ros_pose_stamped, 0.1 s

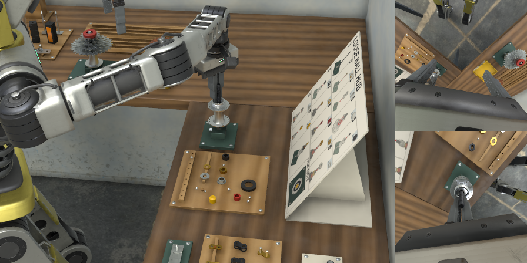R 533 3 121, 0 0 -100, -96 -28 0, 5. L 319 121 324, 0 0 -100, 0 100 0, 110. Base. Camera 1 -1300 1046, 28 75 -60, 93 -36 -3
right_pose: {position: {x: 0.5329, y: 0.0032, z: 0.1211}, orientation: {x: 0.799, y: -0.601, z: 0.000, w: 0.001}}
right_gripper: {position: 0.0049}
left_pose: {position: {x: 0.3192, y: 0.1213, z: 0.3239}, orientation: {x: 0.000, y: 1.000, z: 0.000, w: 0.000}}
left_gripper: {position: 0.1100}
base: {forward: 0.0000, left: 0.0000, turn_left: 0.000}

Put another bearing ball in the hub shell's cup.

right_pose: {position: {x: 0.5328, y: 0.0034, z: 0.1212}, orientation: {x: 0.799, y: -0.601, z: 0.000, w: 0.001}}
right_gripper: {position: 0.0149}
